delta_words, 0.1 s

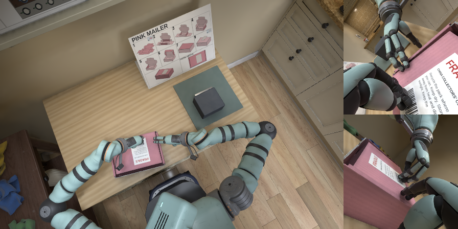R -36 1005 139, -39 92 0, -91 -39 13, 81, tips 13 -10 103, 18 89 104, 4 91 105. L -153 987 138, 8 99 10, -85 12 -51, 0, tips 11 -50 99, 17 -33 100, 4 -37 101. Base. Camera 1940, 0 96 27, 100 0 0

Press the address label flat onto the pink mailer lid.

R down 3 tipright 1 close 8t500500500i500500500m502490502 L right 11 down 3 tipaway 0 open 1t507477482i498514492m500506497 B500500500
